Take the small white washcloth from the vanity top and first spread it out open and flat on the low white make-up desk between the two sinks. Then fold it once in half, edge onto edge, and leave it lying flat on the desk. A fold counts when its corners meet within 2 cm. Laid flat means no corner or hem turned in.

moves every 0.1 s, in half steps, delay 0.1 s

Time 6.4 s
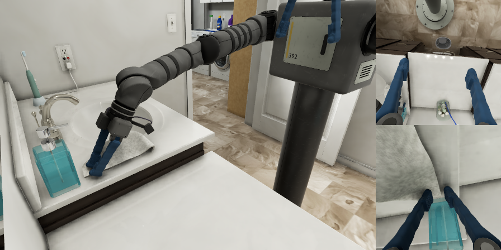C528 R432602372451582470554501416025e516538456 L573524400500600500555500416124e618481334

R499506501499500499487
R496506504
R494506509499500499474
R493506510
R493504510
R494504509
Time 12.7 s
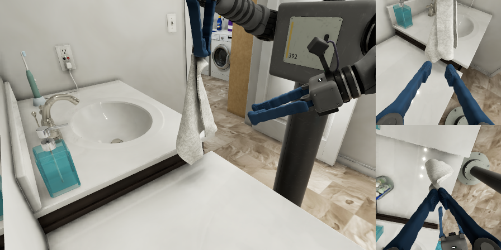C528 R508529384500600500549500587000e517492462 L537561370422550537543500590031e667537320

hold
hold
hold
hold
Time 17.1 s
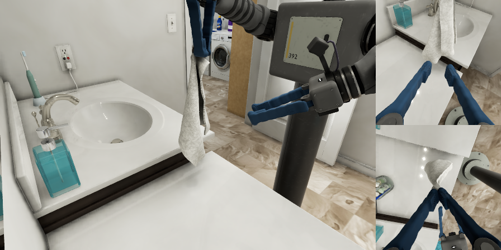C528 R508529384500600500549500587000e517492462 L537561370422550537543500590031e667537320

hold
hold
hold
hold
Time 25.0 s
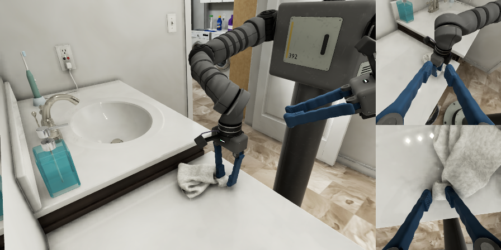C528 R526623383500600499440501580030e512548465 L555560365422550537543500590028e689524327

hold
hold
R499508501
R499506501501500499490
R497504506
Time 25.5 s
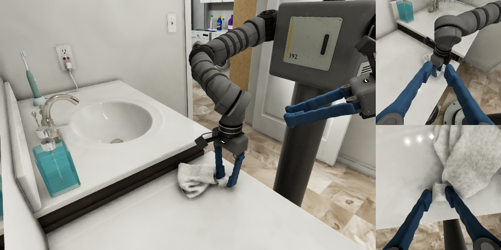C528 R526624383499600499440500580030e512547465 L555560365422550537543500590028e689524327

R496504507500500500480
R493506510499500499500
R494504511499500499495
R492504511500500497495
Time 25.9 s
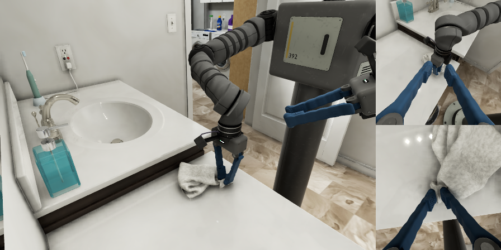C528 R526624384499600499440500580005e512547465 L555560365422550537543500590028e689524327

R493504510
hold
hold
hold
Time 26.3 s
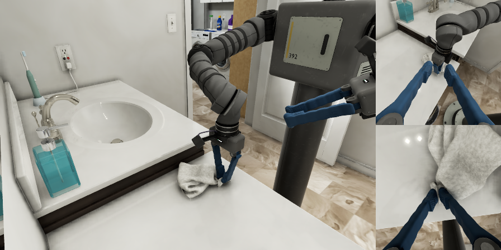C528 R525624385500600499440501580003e511548467 L555560365422550537543500590028e689524327

R499506504
R500504503
hold
hold
R500500500500500500500
hold
hold
hold
R500500500
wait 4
R500502500500500500504
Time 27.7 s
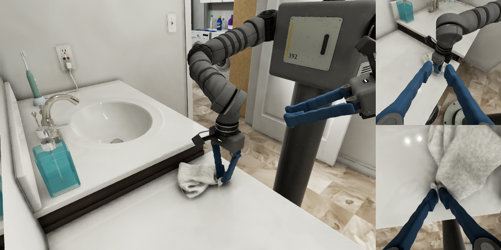C528 R525623385500600499440501580003e511547467 L555560365422550537543500590028e689524327

R500506503
R500508503500500500495
hold
hold
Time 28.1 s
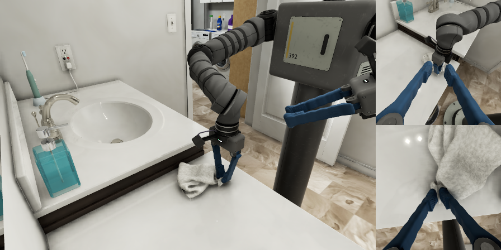C528 R525624385500600499440501580005e511548467 L555560365422550537543500590028e689524327

hold
hold
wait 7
R500494503
R499480501
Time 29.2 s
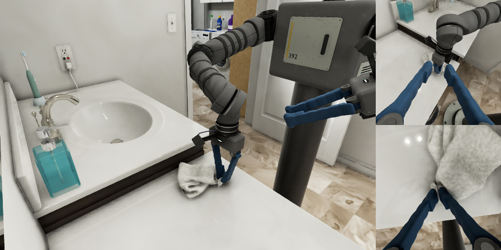C528 R525624385500600499440501580003e511547467 L555560365422550537543500590028e689524327

R497456503
R494432503500502500500
R492406500500504500500
R489386500500508500500
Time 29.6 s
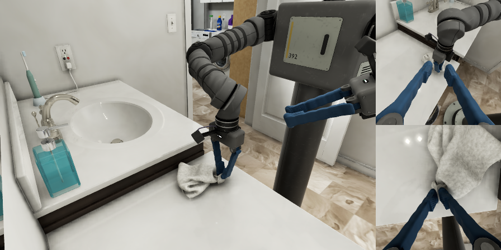C528 R524617385500600499441501580002e509542468 L555560365422550537543500590028e689524327

R486370500501518499500
R482360502503528500500
R477354500503544500500
R473348499503556500500
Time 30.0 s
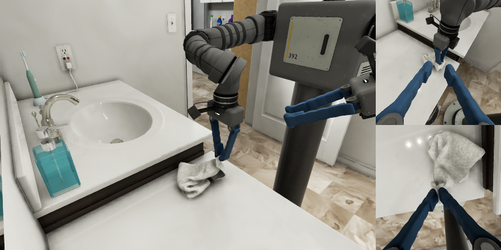C528 R522598385500600499449501586002e507530468 L555560365422550537543500590028e689524327

R470346499501564499500e503416494
R469342497501568499500e507414493
R469344497501568499500 L494500503
R469348497501570501500 L484500504
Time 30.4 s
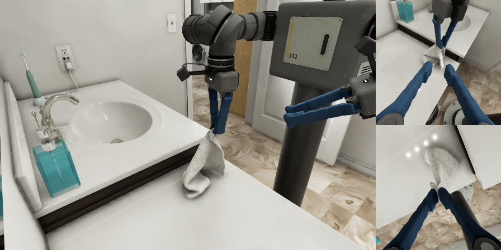C528 R517575385500600500479500598002e507517467 L555560365422550537543500590028e688524327

R472354497500570500500 L469500509
R472360497500570500500 L453502513500500500503
R473366499500570500500 L444502517
R473370499500568500500 L437502519
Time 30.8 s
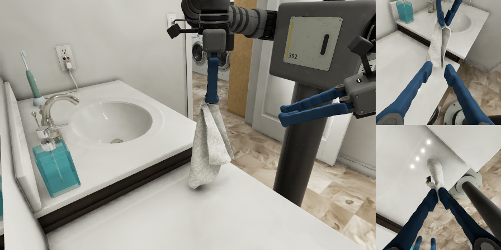C528 R513552385500600500516500599002e511503466 L551560367422550537543500590028e682529324

R476382499501564501500 L437500519
R479396499500556500500 L438500517
R484420499500544500500 L449500515
R489442500499532501500 L460502512
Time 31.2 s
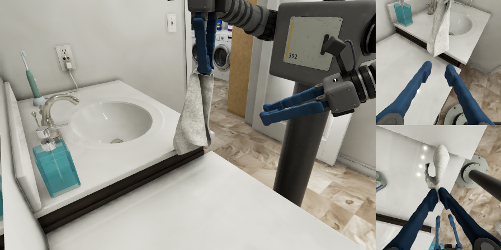C528 R509536384500600501544499590002e515495464 L542560369422550537543500590031e673534321

R493466499
R497482500500510500500 L489500503
hold
R500498500
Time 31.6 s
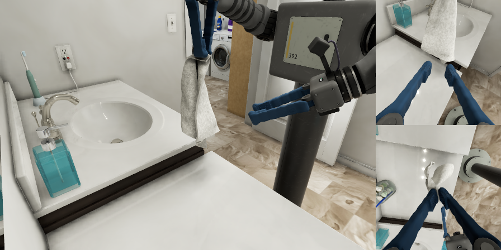C528 R508529384500600500556500583002e518490463 L537561371422550537543500590031e667537320

hold
hold
hold
hold
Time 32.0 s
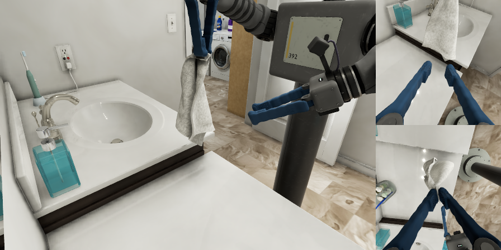C528 R508529384500600500557500582002e518490463 L537561370422550537543500590031e667537320

hold
hold
hold
hold
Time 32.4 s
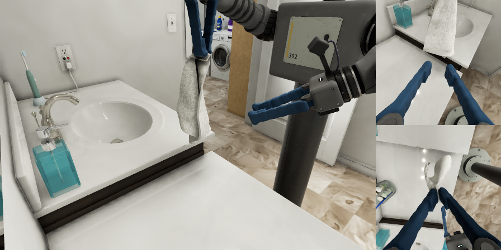C528 R508529384500600500557500582002e518490463 L537561371422550537543500590031e667537320

hold
hold
hold
hold
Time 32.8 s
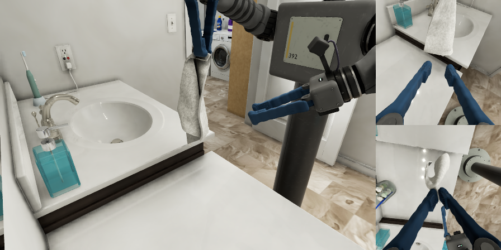C528 R508529384500600500557500582002e518490463 L537561371422550537543500590031e667537320

hold
hold
hold
hold
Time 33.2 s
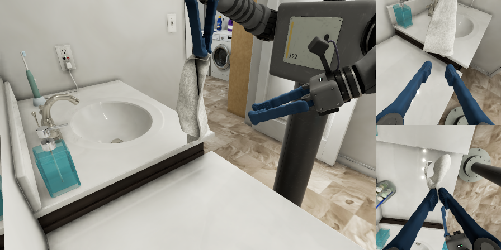C528 R508529384500600500557500582002e518490463 L537561371422550537543500590031e667537320

hold
hold
hold
hold
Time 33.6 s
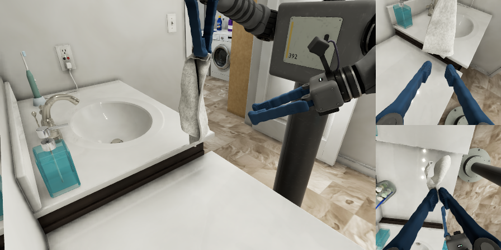C528 R508529384500600500557500582002e518490463 L537561371422550537543500590031e667537320

hold
hold
hold
hold
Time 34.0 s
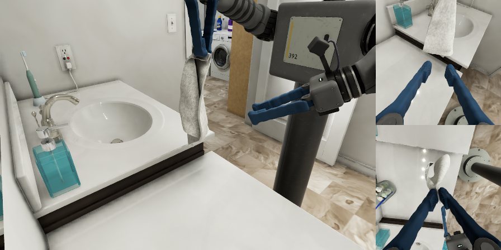C528 R508529384500600500557500582002e518490463 L537561371422550537543500590031e667537320

hold
hold
hold
hold
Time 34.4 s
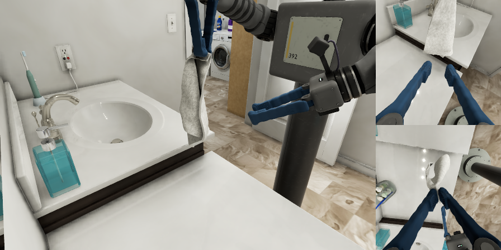C528 R508529384500600500557500582002e518490463 L537561371422550537543500590031e667537320

hold
hold
hold
hold
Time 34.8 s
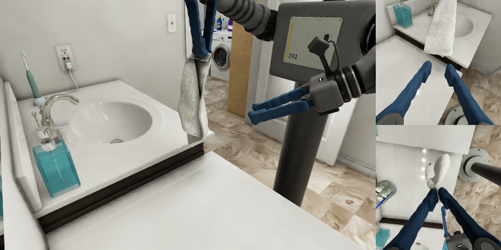C528 R508529384500600500557500582002e518490463 L537561371422550537543500590031e667537320

hold
hold
hold
hold
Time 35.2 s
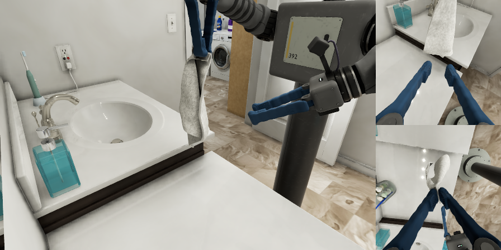C528 R508529384500600500557500582002e518490463 L537561371422550537543500590031e667537320

hold
hold
hold
hold
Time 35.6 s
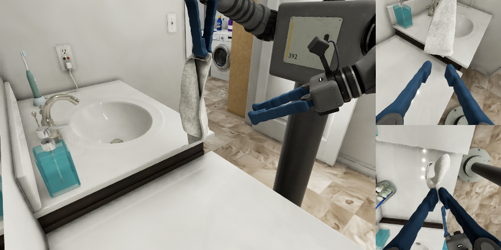C528 R508529384500600500557500582002e518490463 L537561371422550537543500590031e667537320

hold
hold
hold
hold
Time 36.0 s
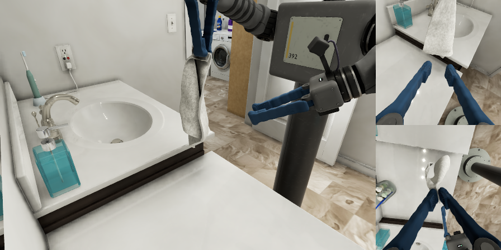C528 R508529384500600500557500582002e518490463 L537561371422550537543500590031e667537320

hold
hold
hold
hold
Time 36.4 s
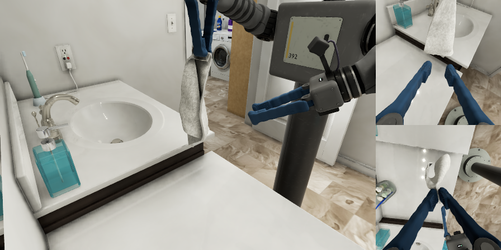C528 R508529384500600500557500582002e518490463 L537561371422550537543500590031e667537320

hold
hold
hold
hold
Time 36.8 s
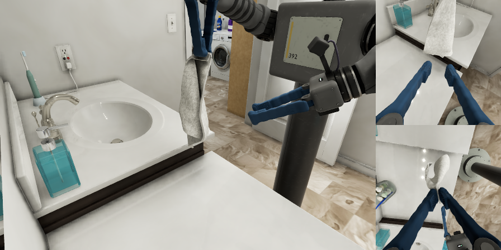C528 R508529384500600500557500582002e518490463 L537561371422550537543500590031e667537320

hold
hold
hold
hold
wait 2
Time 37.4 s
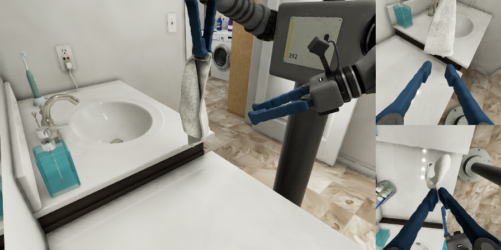C528 R508529384500600500557500582002e518490463 L537561371422550537543500590031e667537320

hold
hold
hold
hold
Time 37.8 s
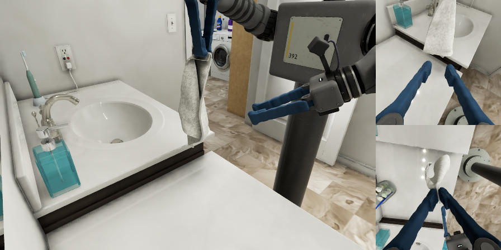C528 R508529384500600500557500582002e518490463 L537561371422550537543500590031e667537320

hold
hold
hold
hold
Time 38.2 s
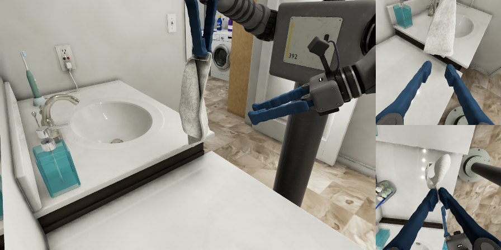C528 R508529384500600500557500582003e518490463 L537561371422550537543500590031e667537320

hold
hold
hold
hold
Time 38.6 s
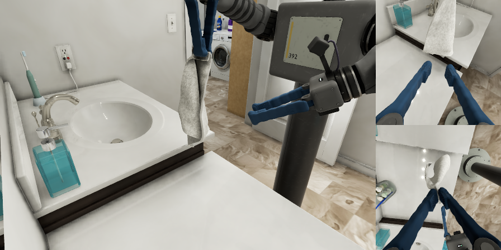C528 R508529384500600500557500582002e518490463 L537561371422550537543500590031e667537320

hold
hold
hold
hold
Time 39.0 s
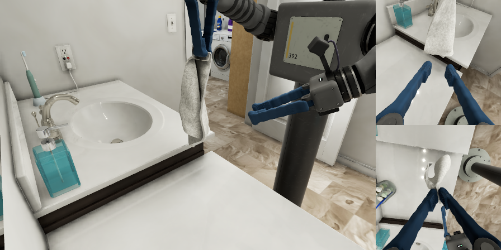C528 R508529384500600500557500582002e518490463 L537561371422550537543500590031e667537320

hold
hold
hold
hold
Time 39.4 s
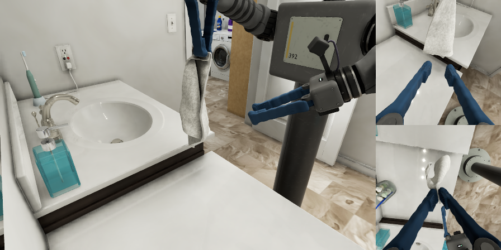C528 R508529384500600500557500582002e518490463 L537561371422550537543500590031e667537320

hold
hold
hold
hold
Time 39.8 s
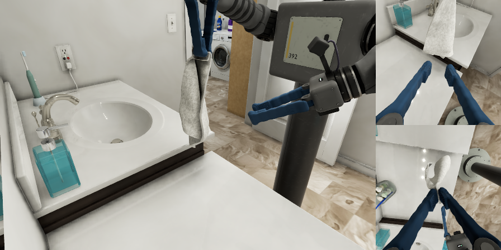C528 R508529384500600500557500582002e518490463 L537561371422550537543500590031e667537320

hold
hold
hold
hold
hold
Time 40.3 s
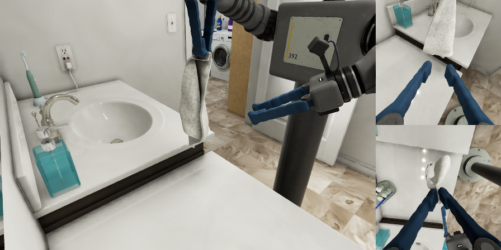C528 R508529384500600500557500582002e518490463 L537561371422550537543500590031e667537320

hold
hold
hold
L499500501
L494502500499504499500
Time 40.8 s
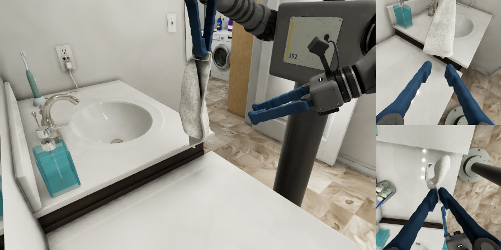C528 R508529384500600500557500582002e518490463 L537561371422550537543500590031e667537320

L490504499497508497500
L480508495496518493500
L473512493494526492500
L465514490493532490500
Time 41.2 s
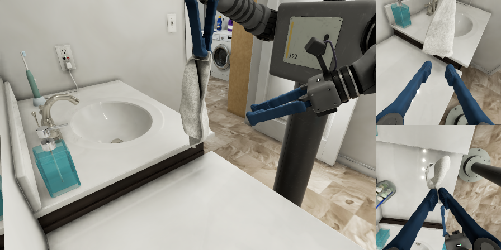C528 R508529384500600500557500582002e518490463 L536561370425552540547501588031e663538320

L460516492493536490500
L459514493494538492500
L459516493496540493500
L459516493497542494500
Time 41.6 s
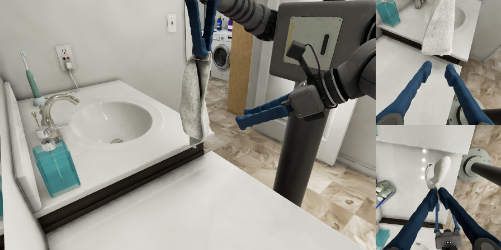C528 R508529384500600500557500582002e518490463 L530564369436557551563501578031e650541319

L459516490497542494500
L459514490499542496500
L459514490500540497503
L458514492503540500500
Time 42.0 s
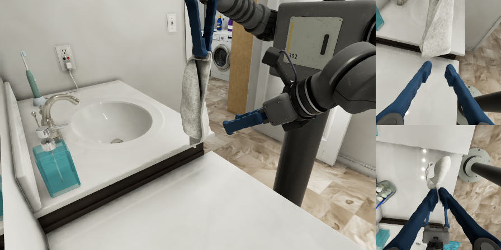C528 R508529384500600500557499582002e518490463 L523566367450559563578499562031e636543320

L458514492504540501500
L458514492506540503500
L459514490507540504500
L459514490509540506500
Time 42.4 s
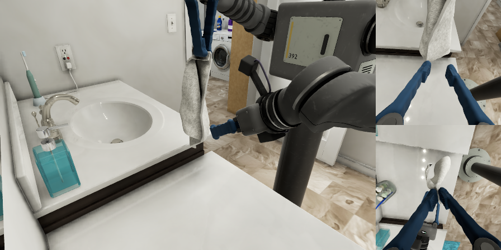C528 R508529384500600500557500582002e518490463 L517568366465558574590498544034e621542324

L459512493511538506500
L462514499511534506500
L466516509510528504500
L473522524507520504500
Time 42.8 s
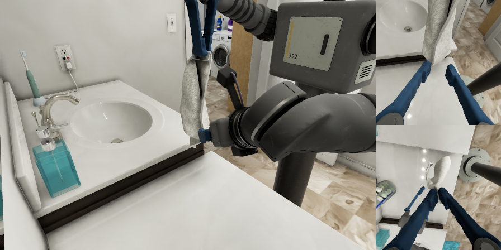C528 R508529384500600500557500582002e518490463 L511571365479552583597499525034e604541330

L479528538
L483532548
L488532550
L490526544
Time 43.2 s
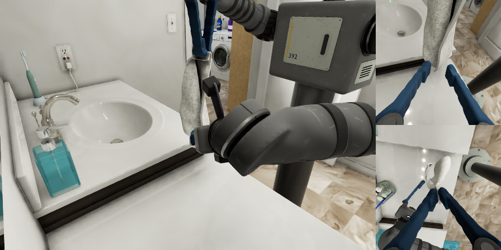C528 R508529384500600500557500582002e518490463 L508575370484550585598500519034e599543334

L492520534
L496512521
hold
hold
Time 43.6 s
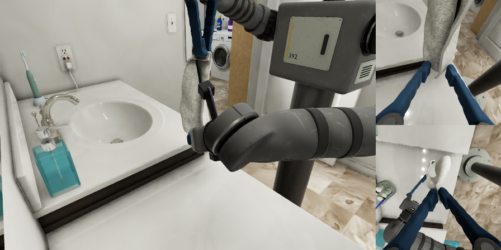C528 R508529384500600500557500582003e518490463 L507578376484550585598500519034e599545334

L500500500
hold
hold
hold
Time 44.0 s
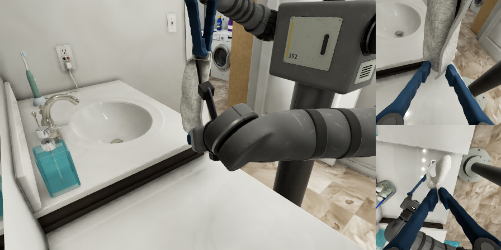C528 R508529384500600500557500582002e518490463 L507578376484550585598500519034e599545334

hold
hold
hold
hold
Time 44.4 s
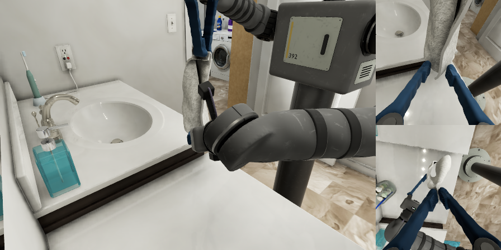C528 R508529384500600500557500582003e518490463 L507578376484550585598500519034e599545334

hold
hold
hold
hold
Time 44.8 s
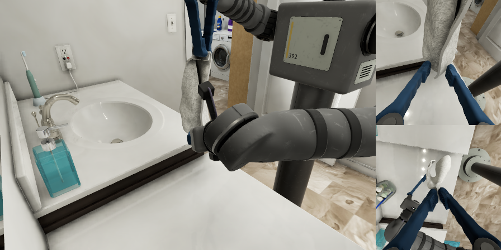C528 R508529384500600500557500582003e518490463 L507578376484550585598500519034e599545334

hold
hold
hold
L500500500500500500490
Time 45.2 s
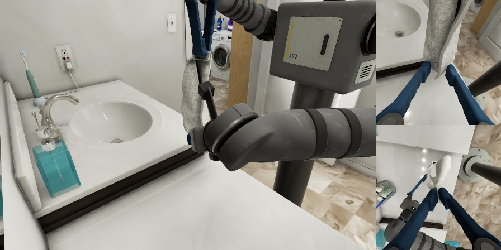C528 R508529384500600500557500582003e518490463 L507578376484550585598500519034e599545334

L500500500500500500490
L500500500500500500490
hold
L500500500500500500490
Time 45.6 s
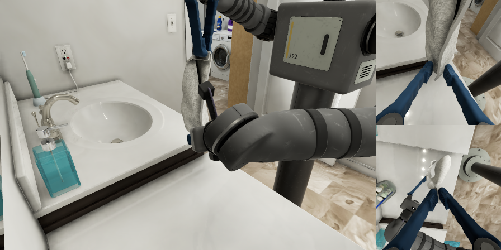C528 R508529384500600500557500582002e518490463 L507578376484550585598500519024e599545334

L500500500500500500490
L500500500500500500490
hold
L500500500500500500493
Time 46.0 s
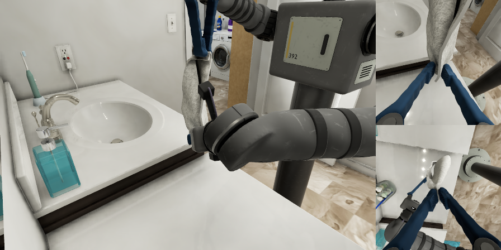C528 R508529384500600500557500582002e518490463 L507578376484550585598500519014e599545334

L500500500500500500493
L500500500500500500493
hold
hold
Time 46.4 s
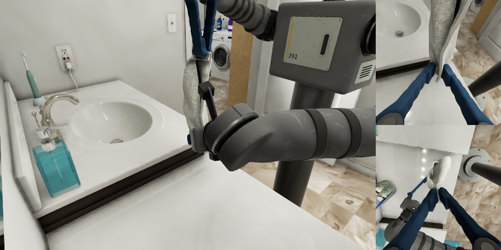C528 R508529384500600500557500582002e518490463 L507578376484550585598500519014e599545334

hold
hold
hold
hold
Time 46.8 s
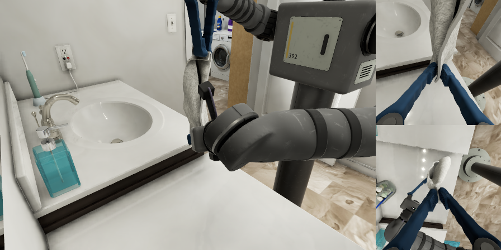C528 R508529384500600500557499582002e518490463 L507578376484550585598500519006e599545334

hold
hold
hold
hold
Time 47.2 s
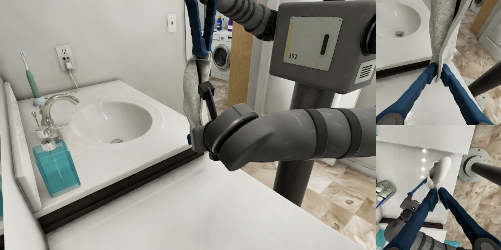C528 R508529384500600500557500582002e518490463 L507578376484550585598500519006e599545334

hold
hold
hold
hold
hold
